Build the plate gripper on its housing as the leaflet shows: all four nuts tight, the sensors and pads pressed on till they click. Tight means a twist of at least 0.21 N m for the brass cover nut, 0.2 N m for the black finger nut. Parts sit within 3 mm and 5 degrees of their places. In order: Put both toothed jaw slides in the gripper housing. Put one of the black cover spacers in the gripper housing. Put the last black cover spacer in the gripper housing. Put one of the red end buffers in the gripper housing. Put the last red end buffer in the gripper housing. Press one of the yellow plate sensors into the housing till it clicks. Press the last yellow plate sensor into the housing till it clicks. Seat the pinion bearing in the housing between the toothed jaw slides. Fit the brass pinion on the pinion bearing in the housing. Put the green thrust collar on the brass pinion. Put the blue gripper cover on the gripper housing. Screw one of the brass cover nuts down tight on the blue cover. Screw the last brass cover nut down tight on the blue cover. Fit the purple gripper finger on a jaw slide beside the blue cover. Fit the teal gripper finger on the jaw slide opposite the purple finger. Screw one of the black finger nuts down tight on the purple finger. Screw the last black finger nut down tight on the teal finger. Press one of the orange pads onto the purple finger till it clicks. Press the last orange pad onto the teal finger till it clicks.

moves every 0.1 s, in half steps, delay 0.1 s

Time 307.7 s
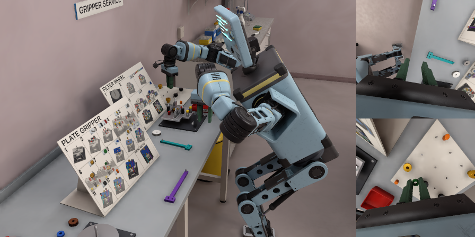C526 R486684727499600499447500585017e552647766 L526669581501600500406501535032e548637511

R510456413500540498500e472464462
R514472403500546500500e471472460
R514482401500550500500e469474456
R512490401498552500500
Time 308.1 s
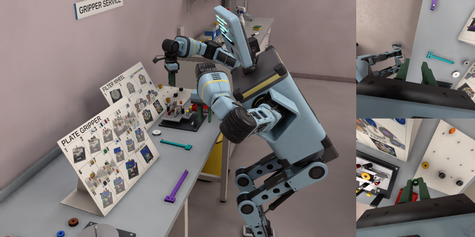C526 R489675708499600500477499597017e546640758 L526669581501600500406501535032e548637511

R512488399498552500500
R512490399500550500500
R512492399498546500500e471476440
R512498401498540500500e473480438
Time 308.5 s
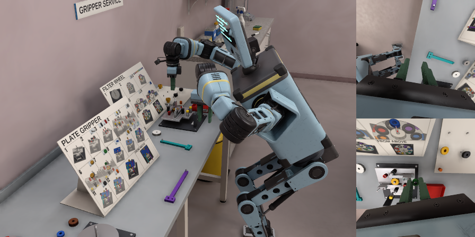C526 R491673685499600500515500599017e538635747 L526669581501600500406501535032e548637511

R513516407500530500500e475488441
R512538419500520500500
R506552450
R502558482
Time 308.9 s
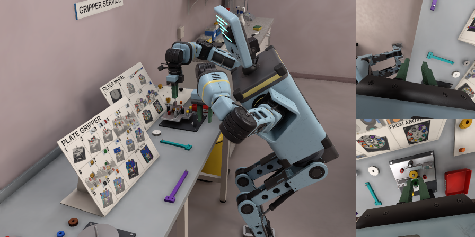C526 R494678666500600501535500594017e532632733 L526669581501600500406501535032e548637511

R500544498
R500526500
R500512500
hold
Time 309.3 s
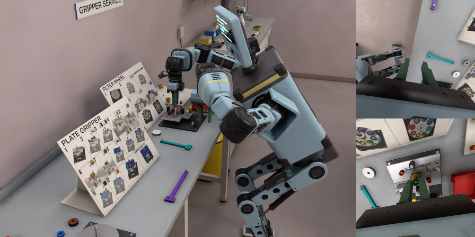C526 R494686666499600500535500594017e530637733 L526669581501600500406501535032e548637511

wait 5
R500502500
R502506500
R502510500500502502500
R500510500
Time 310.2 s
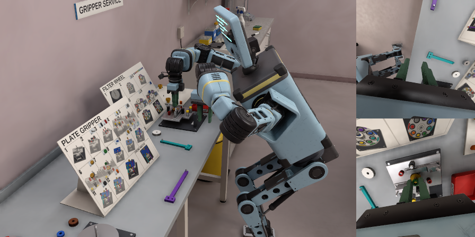C526 R494687666499600500534500594017e530638733 L526669581501600500406501535032e548637511

R500510500
R500510500
R500508500
R500508500
